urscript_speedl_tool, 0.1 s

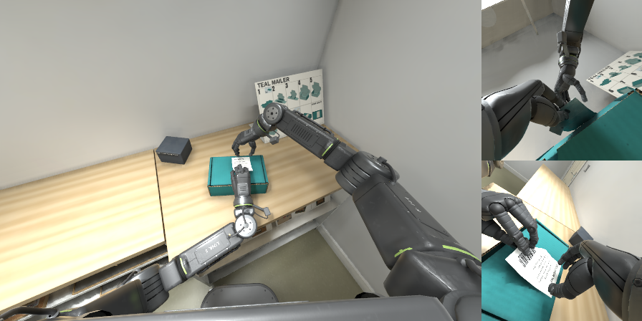R 14 461 449, -3 100 0, -100 -3 3, 37, tips 13 15 104, 17 64 105, 4 64 105, -11 65 102, -23 67 92. L 9 473 375, -8 38 92, 3 93 -37, 0, tips 11 -36 104, 18 -43 106, 1 -44 104, -10 -39 100, -23 -40 91. Base. Head -3 48. Camera 1444, 0 74 67, 100 0 0

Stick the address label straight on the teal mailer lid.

speedl(in_tool([-0.002, 0.009, 0.003, 0.00, 0.00, 0.00]), a=5) # right
rq_move(139) # right
set_thumb([0.000, 0.000, 0.000]) # right
set_index([0.000, 0.000, 0.000]) # right
set_middle([0.000, 0.000, 0.000]) # right
set_ring([0.000, 0.000, 0.000]) # right
set_little([0.000, 0.000, 0.000]) # right
speedl(in_tool([0.000, 0.000, 0.000, 0.00, 0.00, 0.00]), a=5) # left
rq_move(255) # left
set_thumb([0.000, 0.000, 0.000]) # left
set_index([0.000, 0.000, 0.000]) # left
set_middle([0.001, 0.016, -0.004]) # left
set_ring([0.000, 0.000, 0.000]) # left
set_little([0.000, 0.000, 0.000]) # left
set_base([0.000, 0.000, 0.00])
set_head([0.00, 0.00])
